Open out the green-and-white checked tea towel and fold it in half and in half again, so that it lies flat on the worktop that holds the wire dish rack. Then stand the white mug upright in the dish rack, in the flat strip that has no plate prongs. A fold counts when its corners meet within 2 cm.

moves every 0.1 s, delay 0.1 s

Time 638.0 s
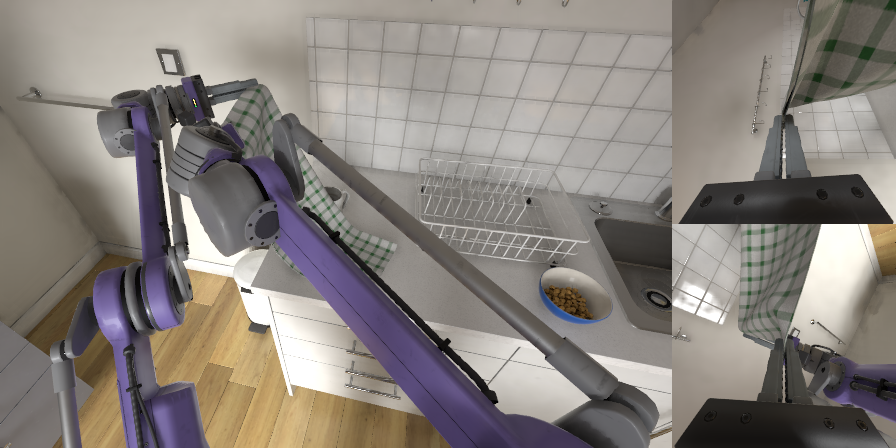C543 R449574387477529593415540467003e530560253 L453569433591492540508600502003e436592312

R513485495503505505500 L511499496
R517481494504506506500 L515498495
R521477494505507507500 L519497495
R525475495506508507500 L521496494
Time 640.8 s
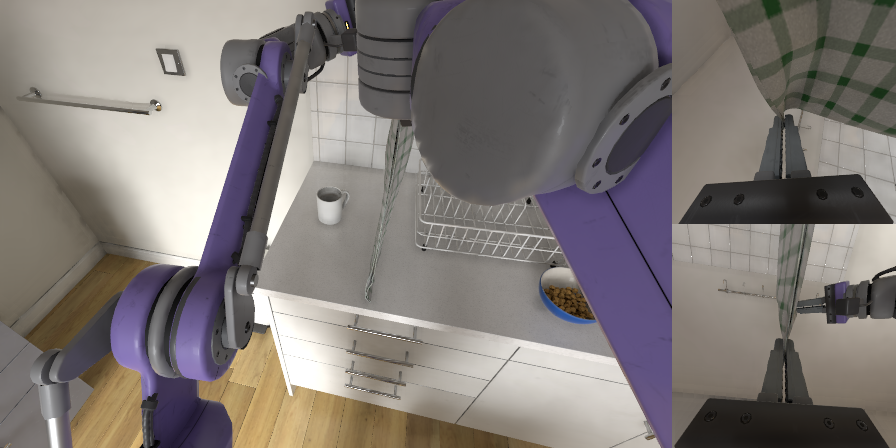C543 R528517369524496597403507524003e551555225 L531525415586470542535594497003e467567290

R509496498500500501500 L509496498
R506497499 L506498499
R503498499 L503499500
hold
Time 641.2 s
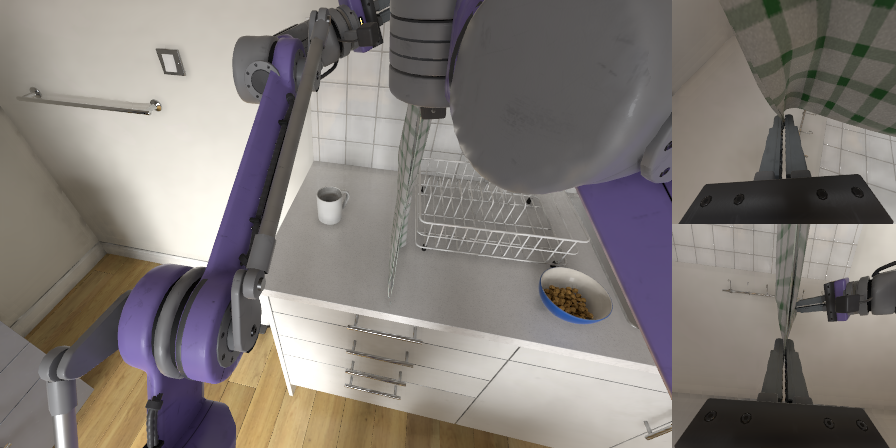C543 R533514368525496597403505525003e551555224 L535523414585469542536593496003e468568290

R500500500
hold
hold
hold
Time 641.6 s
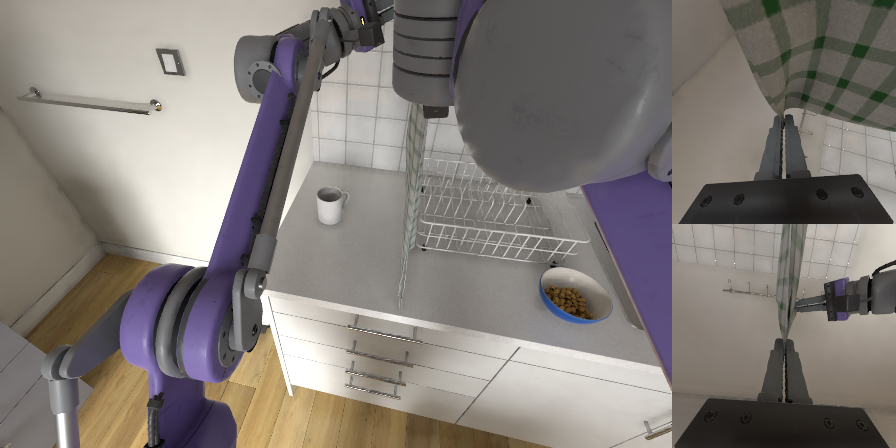C543 R533514368525496597403505525003e551555224 L535523414585469542536593496003e468568290

hold
hold
hold
hold
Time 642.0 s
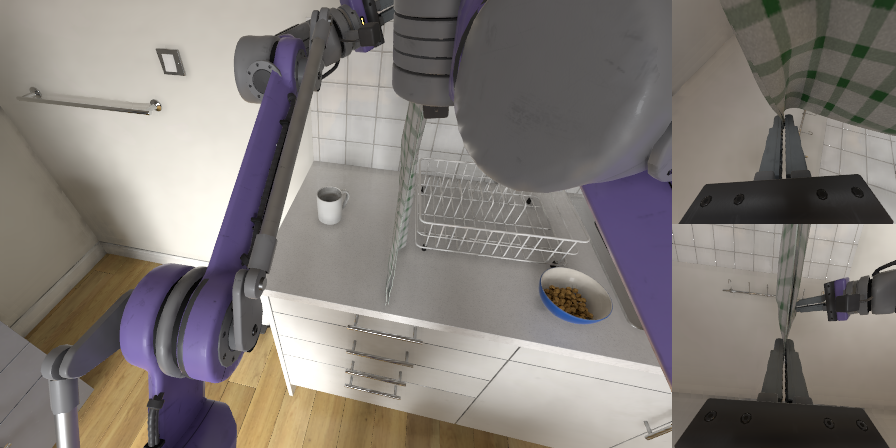C543 R533514368525496597403505525003e551555224 L535523414585469542536593496003e468568290

hold
hold
hold
hold
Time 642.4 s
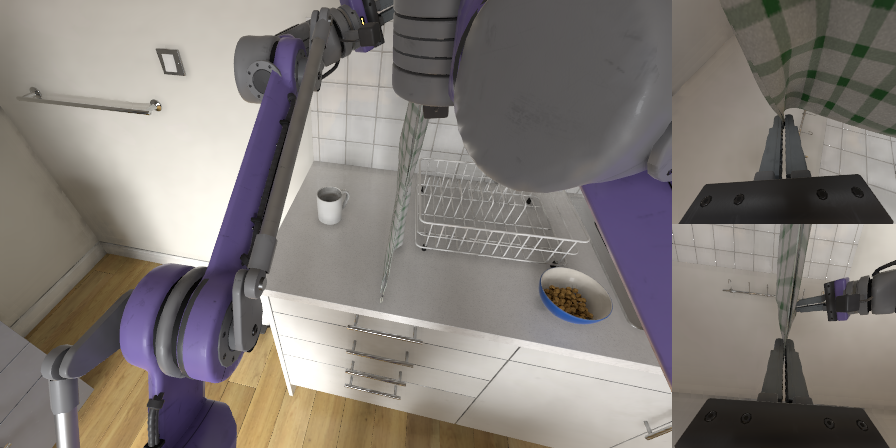C543 R533514368525496597403505525003e551555224 L535523414585469542536593496003e468568290

hold
hold
hold
hold
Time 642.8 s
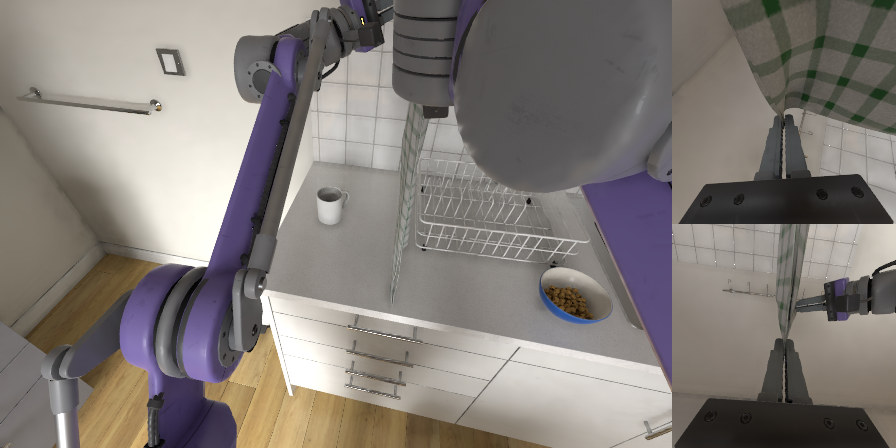C543 R533514368525496597403505525003e551555224 L535523414585469542536593496003e468568290

hold
hold
hold
hold
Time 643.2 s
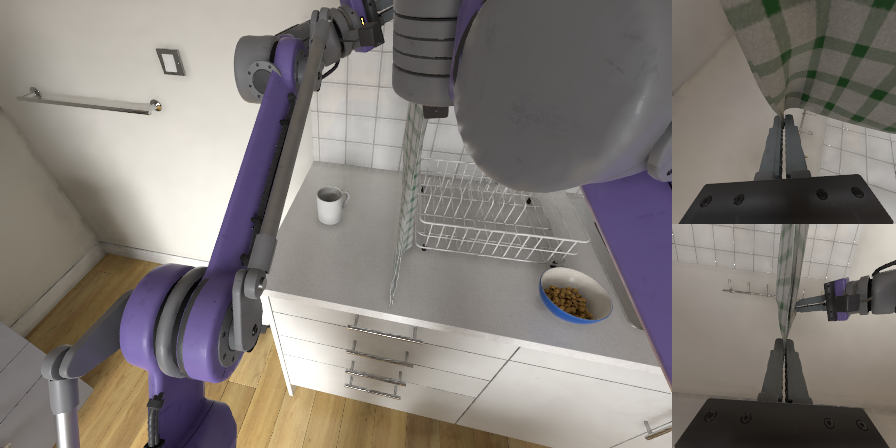C543 R533514368525496597403505525003e551555224 L535523414585469542536593496003e468568290

hold
hold
hold
hold
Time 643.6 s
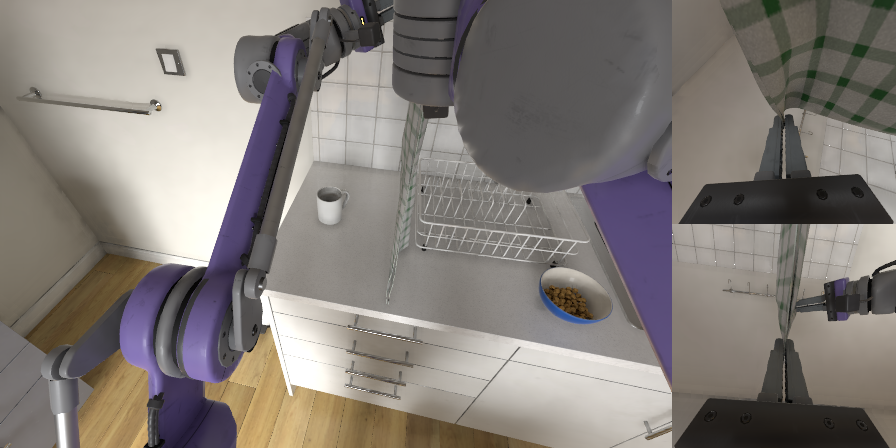C543 R533514368525496597403505525003e551555224 L535523414585469542536593496003e468568290

hold
hold
hold
R502500499 L502500500
R504501499 L504500499
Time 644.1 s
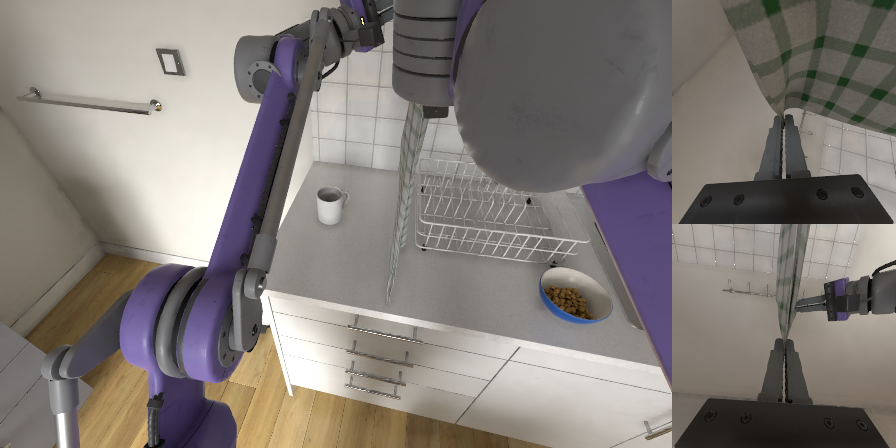C543 R533514368525496597403505525003e551555224 L535523414585469542536593496003e468568290

R506501499 L506500498
R507501499 L506501498
R506501498 L505501499
R504501498 L504501500
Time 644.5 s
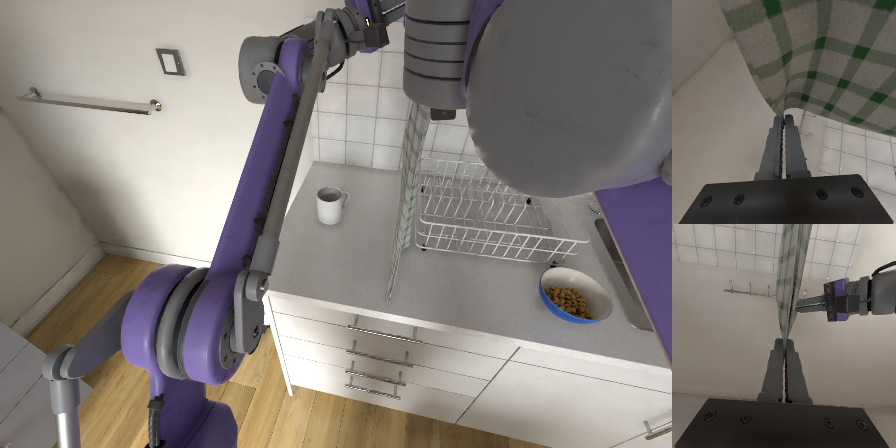C543 R535515368524496597403505525003e552555223 L538524414585469542536593496003e469567290

L503501500
L501501500
R498502501 L498502500500500501500
R495503501 L494503501
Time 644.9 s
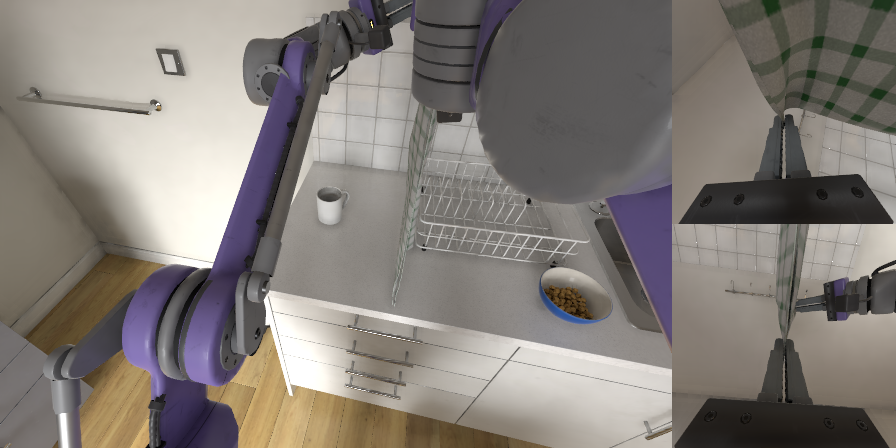C543 R536515367525496597403505525003e552555222 L539524414585469542536593496003e469567289

R491504502500500499500 L491504502501500501500
R488505502 L488505503501500501500
R487506503 L487506504500500502500
R487506503 L487506504
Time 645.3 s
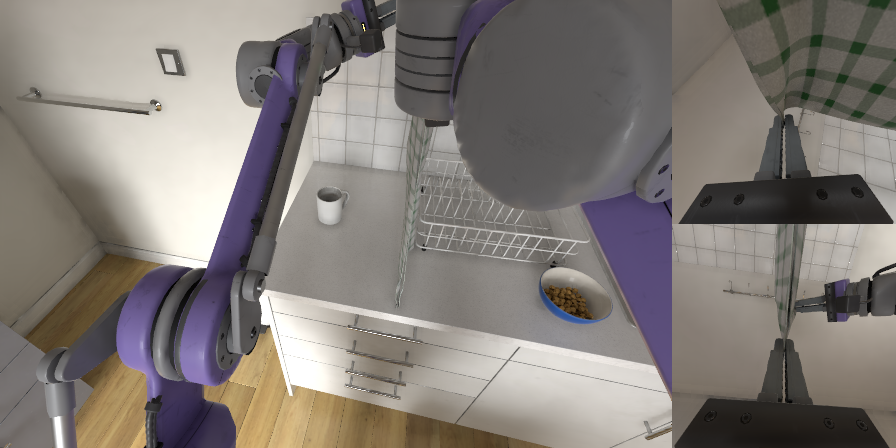C543 R533517368525496597403506525003e552555222 L535526414586470542535594497003e468567289

R487507503500500499500 L487507504500500502500
R485508503499500498500 L486508504501500502500
R484509503 L484509504501500502500
R483510504500500499500 L483510505500500502500
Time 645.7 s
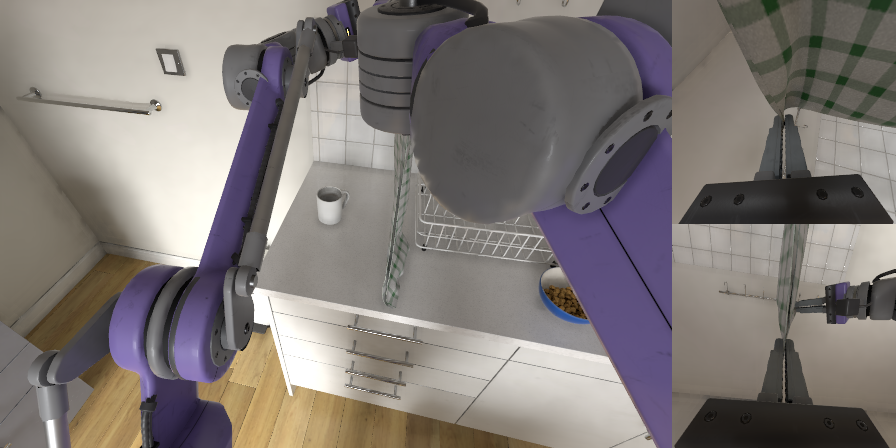C543 R527520369524496597403508525003e552555224 L529529416587472542532595497003e466567290

R483511504500500498500 L483511504500500502500
R482512503 L483511503501500502500
R482512503499499499500 L483512503501500503500
R482513504499498498500 L482513504501500503500
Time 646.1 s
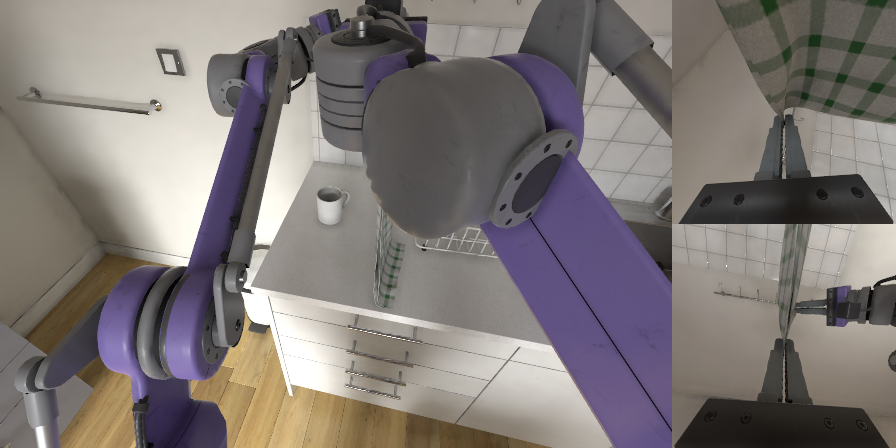C543 R520524370524496597404510525003e552555226 L523533417587474541529596497003e464567289

R481514505500498497500 L481514505500500503500
R480515505500498498500 L480514505500500504500
R480515504499498498500 L480514505501500504500
R480514504499497498500 L480514504501500503500
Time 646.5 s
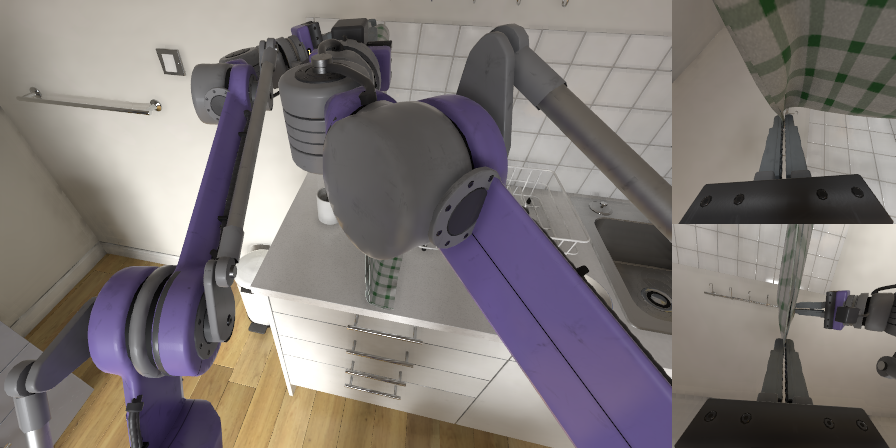C543 R511531372521495598403513522003e551555228 L513539419589479541524597498003e461567290

R481514504500497498500 L482514503501500503500
R483513504500498498500 L484512503501500503500
R487510503 L488508503
R491506502499499499500 L491506503500500501500
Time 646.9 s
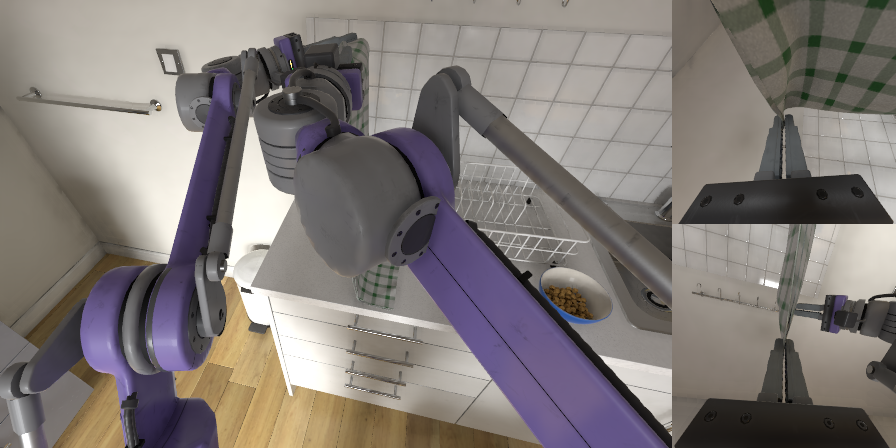C543 R503537374518495598403516518003e550555230 L505545421589482541520598500003e459568291

R496503501
hold
hold
hold
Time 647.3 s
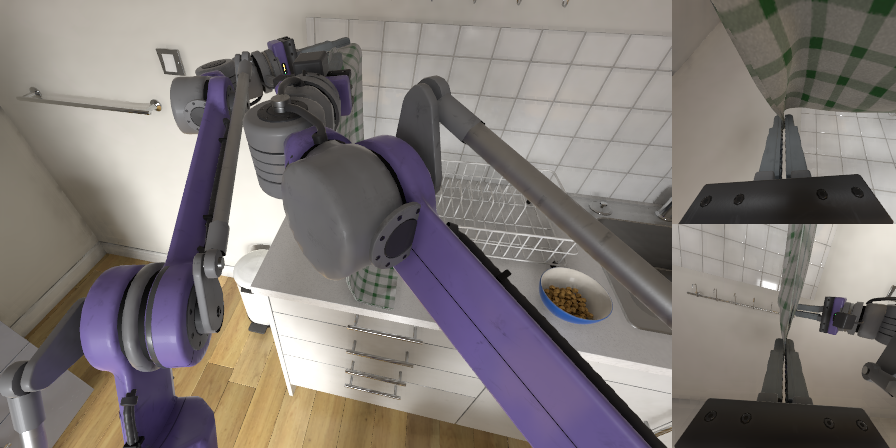C543 R501538375517496598403517517003e549555231 L503546421590483541519598500003e458568292

R500500500 L500500500
hold
hold
hold
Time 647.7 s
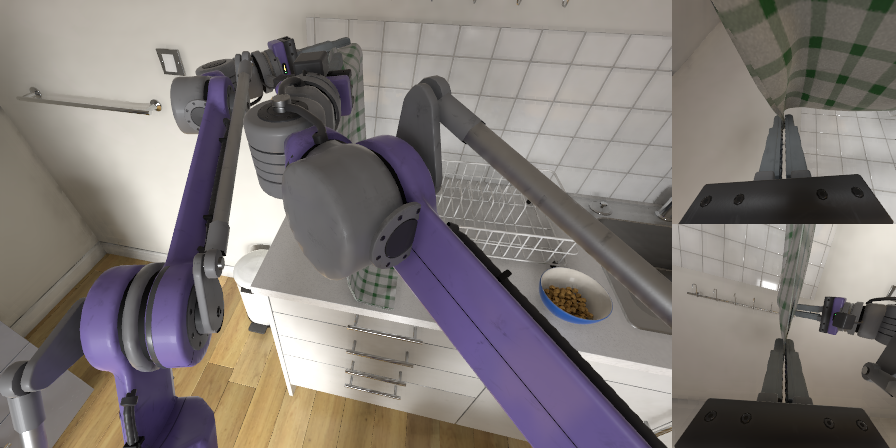C543 R501538375517496598403517517003e549555231 L503546421590483541519598500003e458568292

hold
hold
hold
hold
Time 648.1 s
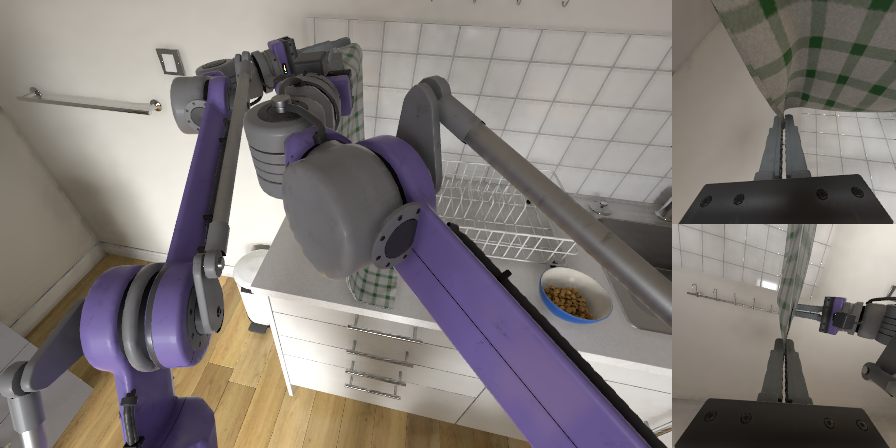C543 R501538375517496598403517517003e549555231 L503546421590483541519598500003e458568292

hold
hold
hold
R495504501500499500500 L495504501500500501500
R490509502499498499500 L489508502500500503500
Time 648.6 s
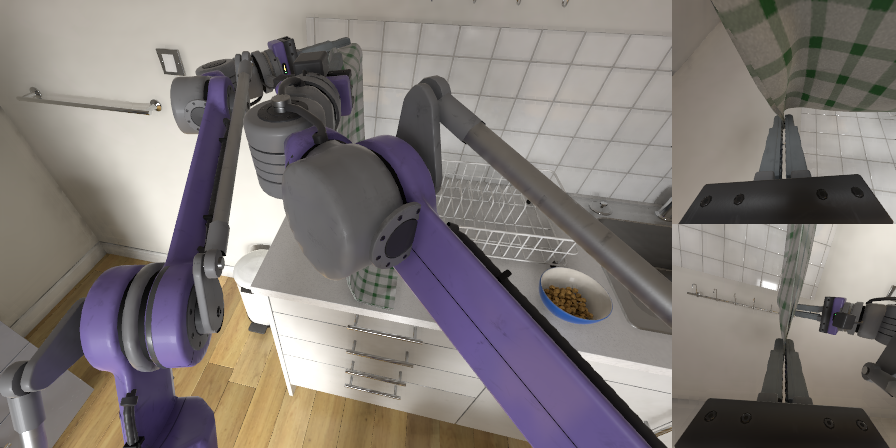C543 R501538375517496598403517517003e549555231 L503546421590483541519598500003e458568292

R483513504499496498500 L483513504501500504500
R478517505498495498500 L479516506501500504500
R476520506498495499500 L477519506501500504500
R476522506498494499500 L476520506501500505500
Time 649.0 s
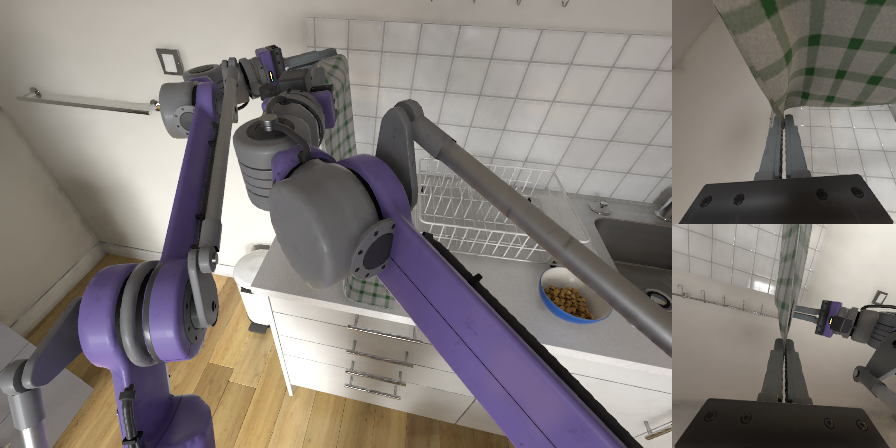C543 R493545376511497599403519511003e548555232 L495552423590488541513599501003e456569293

R476522506498494498500 L476520505501501505500
R476523506497494498500 L477520505501500505500
R477524505497494499500 L478522505502500508500
R479524504497493500500 L478524505502500510500
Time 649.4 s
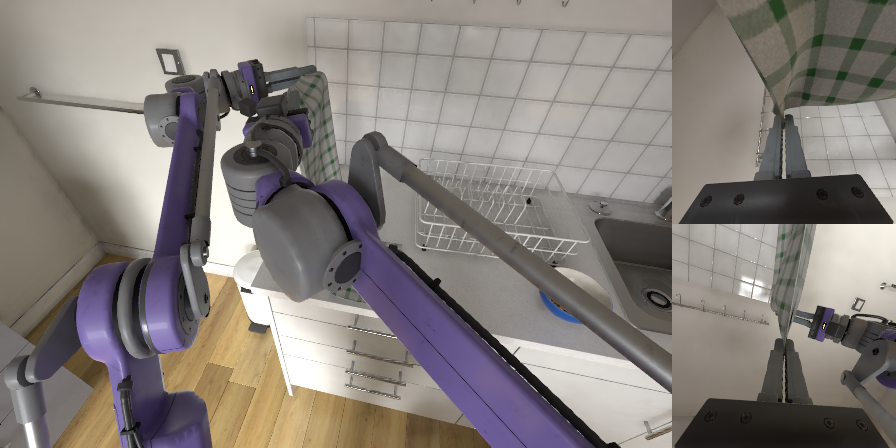C543 R483555379503500600402522503003e546555235 L484561425591494541505600503003e452572296

R479525504497492500500 L479525505502500512500
R479526504496492500500 L480526505503500514500
R480528504496493501500 L481525505503500515500
R481528504496493501500 L482524505503500515500
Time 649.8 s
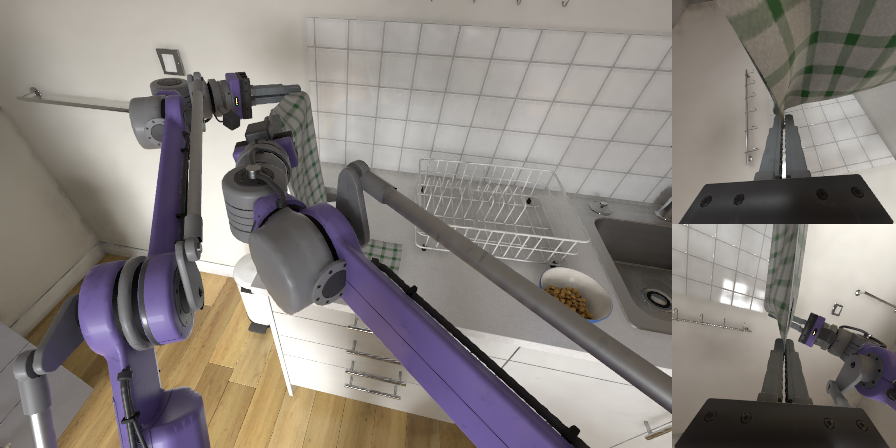C543 R474566381492505600403521491003e544555238 L475571427591510540487599507003e449575300

R485527503496493501500 L484523504503500514500
R488525503496493501500 L488522503503500514500
R490523502497495502500 L492520502503500515500
R492521502497497502500 L494519502503500515500
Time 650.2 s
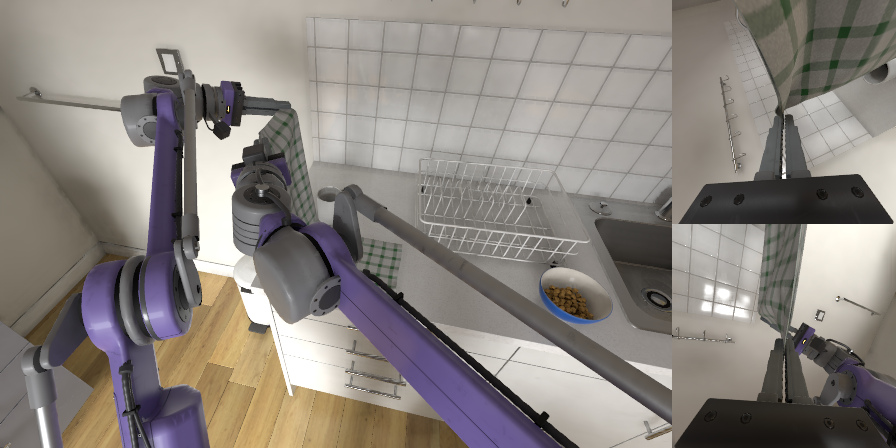C543 R468577382483509598404519481003e542556240 L468580429587527541466593511003e447578302

R492520502497497502500 L494519502503500514500
R493520502497497502500 L494518502503500514500
R493520502497498502500 L495518502503500515500
R494519501497498502500 L495517502504500515500
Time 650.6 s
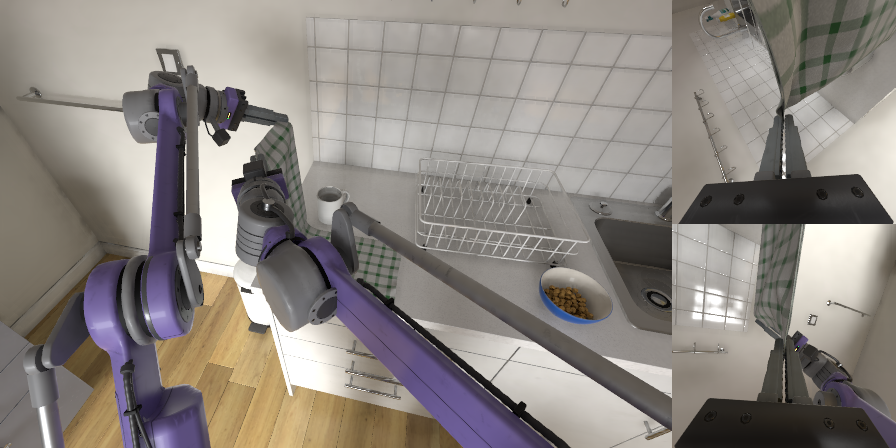C543 R464586383479513597404515477003e540556243 L465587430580543543447584515003e447578302

R495519501497497502500 L495517501503500514500
R497519501497498502500 L496517501503500514500
R499519500497499502500 L498517501503500514500
R500519499498500503500 L500518500503500514500
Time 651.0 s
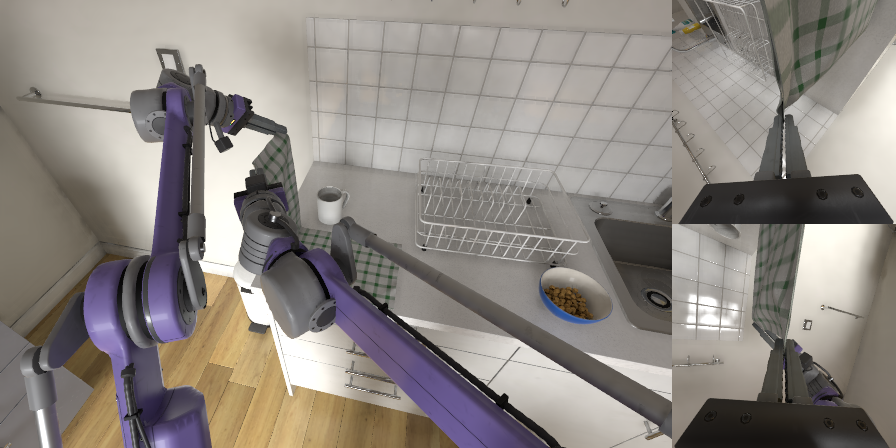C543 R462593383476515596404512474003e539557245 L464593430571555545433572518003e449576301

R502519498498501504500 L502518499503499513500
R504519498498501504500 L505517499503499513500
R506516498498502504500 L508514499503500512500
R509512498498503504500 L511512498502500512500
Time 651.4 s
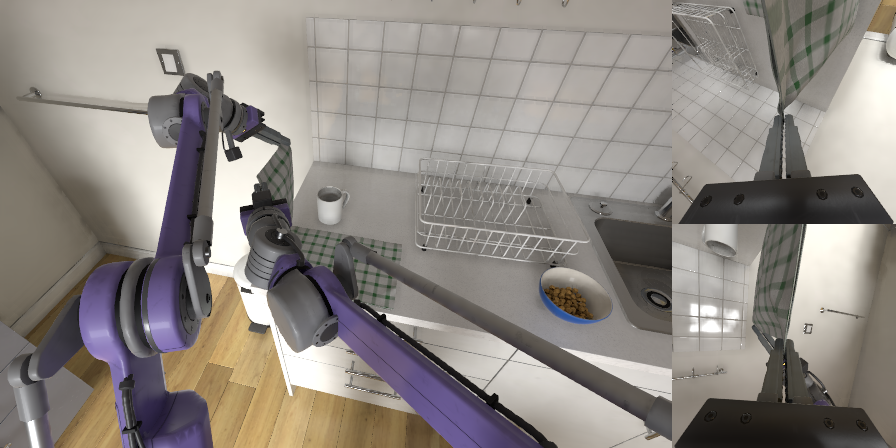C543 R463603383476517596403505475003e538557246 L465600430557567548419554521003e453572297

R515509497498503503500 L517509496502500511500
R521507496498503503500 L522506495502500511500
R526506495498504503500 L526504494502500510500
R527505494498504503500 L529505493502500510500
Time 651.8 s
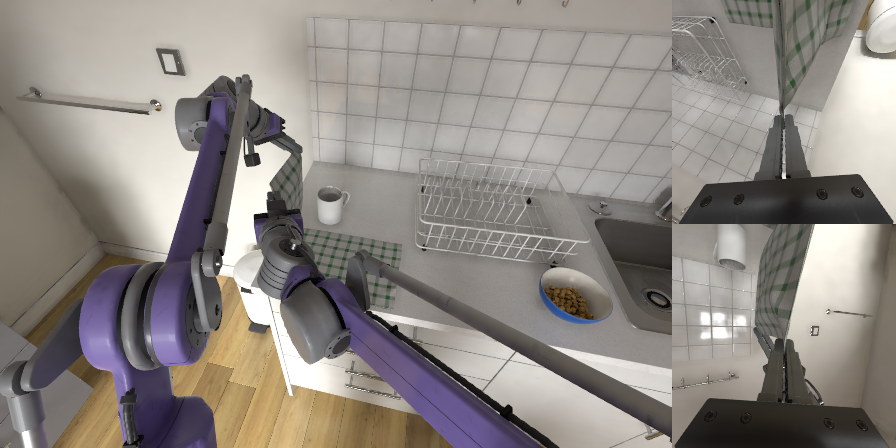C543 R471606381480518596402500479003e540557245 L473603429546574550411540523003e458569292

R527506493498504503500 L528506493502500510500
R527508494497504503500 L526507494503500510500
R525510494497504503500 L525509495502499509500
R524512495498504503500 L525511495502499508500
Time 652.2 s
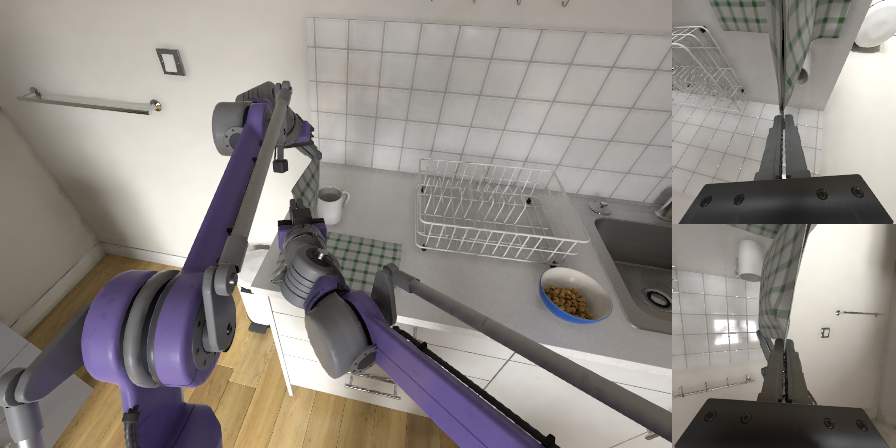C543 R481609379484521596401496484003e543556240 L484605426536577552407527524003e463566287

R524514495498505503500 L524514495502500508500
R524515495497505503500 L524516495501500508500
R524516494497505504500 L524517495501500508500
R524518494498505503500 L524518494502500507500
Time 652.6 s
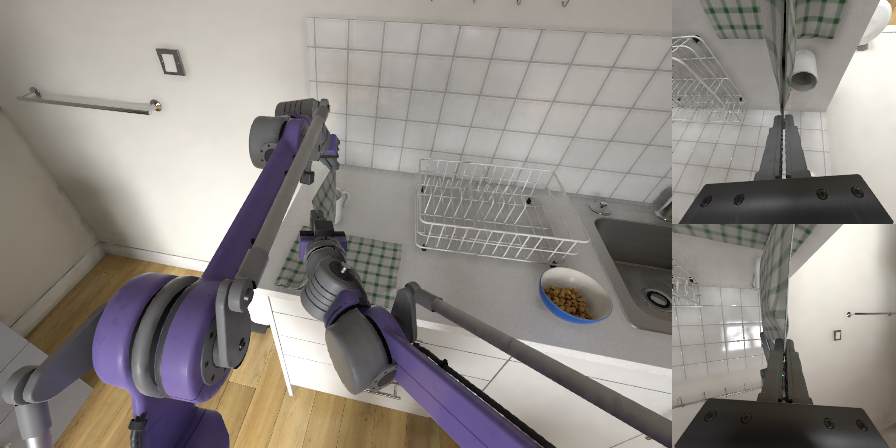C543 R492616376490524597401490492003e545555237 L496611424525580554404514524003e467565285

R523518494498505503500 L522517494502500507500
R521517495497505504500 L521517495501500507500
R520518495497505504500 L520517495501500507500
R520519495498505504500 L520518495501500507500
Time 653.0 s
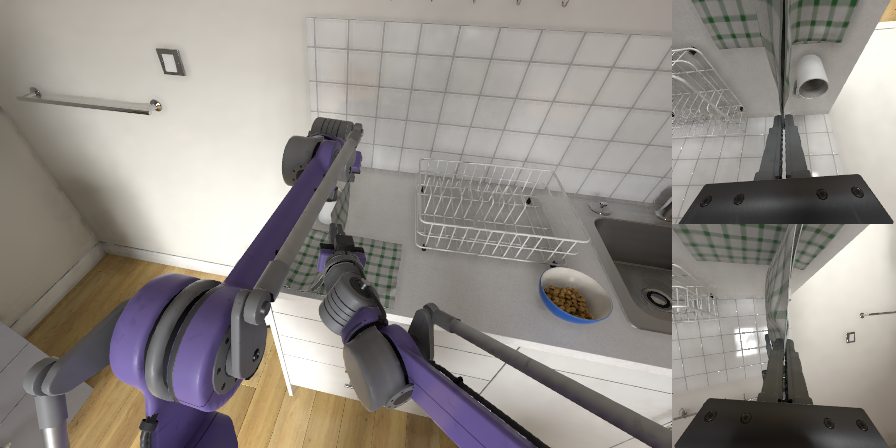C543 R502623374495527596401485500003e546555236 L506619422516581556403503524003e471565284

R520518494498506505500 L520518495502500507500
R520518494498506505500 L520518495502500507500
R519518495498505505500 L519518495501500507500
R518519496498505505500 L518519496501500506500
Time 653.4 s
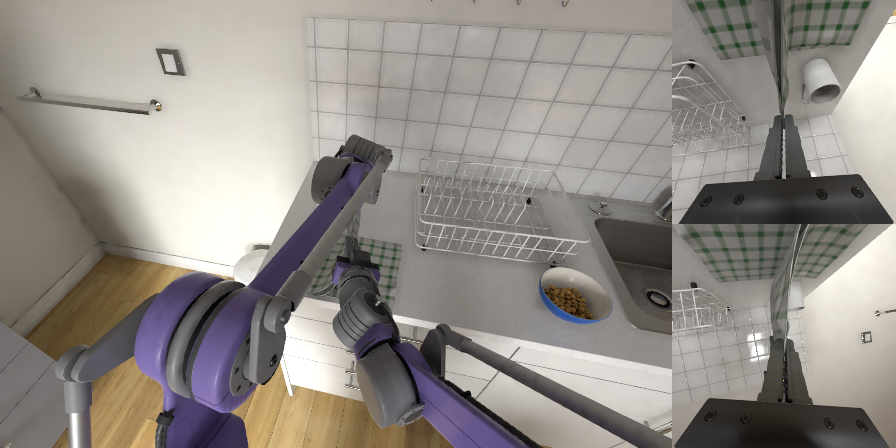C543 R510631372501529596403478508003e546555237 L515626419508581558403492524003e475566285

R517519497497506505500 L517519496501500506500
R516520497497506505500 L516518496501500507500
R515520497498507507500 L515518497502500507500
R515520497499507508500 L514519497502500507500
